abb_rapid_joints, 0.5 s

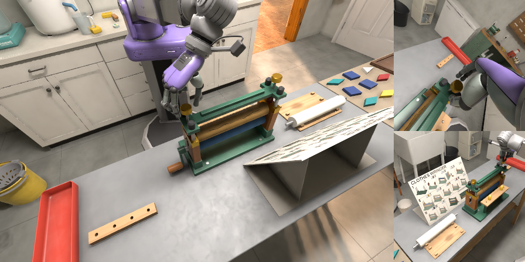R joints -29 100 116 -37 -95 81, 641 197 275, 1 0 -100, 54 -84 1, 46, tips 15 16 122, 23 78 123, 7 78 122, -9 32 78, -18 32 70. Torso joints 654. Base. Camera 991 240 586, -65 -4 -76, 2 100 -7
MoveAbsJ [-28.7,99.8,116.0,-37.4,-95.0,80.8], vmax, fine, tool0;
g_MoveTo 46.5;
Set_thumb [15.4,16.5,121.6];
Set_index [23.4,77.9,122.9];
Set_middle [6.6,78.0,122.5];
Set_ring [-8.6,31.5,78.2];
Set_little [-18.3,32.0,70.4];
Set_torso [653.7];
Set_base [0.0,0.0,0.0];

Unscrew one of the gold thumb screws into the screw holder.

MoveAbsJ [-28.7,99.2,160.9,-37.2,-108.3,99.3], vmax, fine, tool0;
g_MoveTo 47.0;
Set_middle [6.6,78.1,122.5];
Set_ring [-8.7,31.8,77.7];
Set_little [-18.0,32.2,70.9];
